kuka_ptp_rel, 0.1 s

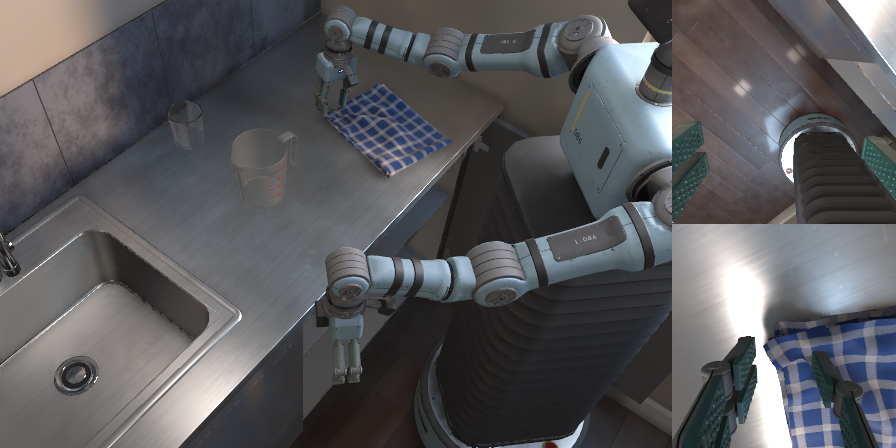R joints 54 33 41 19 -96 44, 481 -480 967, 4 -1 -100, -93 -37 -3, 47. L joints 63 0 42 0 -106 0, 552 212 1014, 0 0 -100, 0 -100 0, 120. Torso joints 443. Camera 675 782 2090, -11 -61 -78, -99 12 4

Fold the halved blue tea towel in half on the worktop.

R: PTP_REL {A1 0.50, A2 -0.35, A3 -1.04, A4 -0.58, A5 -0.23, A6 -3.47}
L: PTP_REL {A1 0.05, A2 0.01, A3 -0.12, A4 0.00, A5 0.06, A6 0.00}
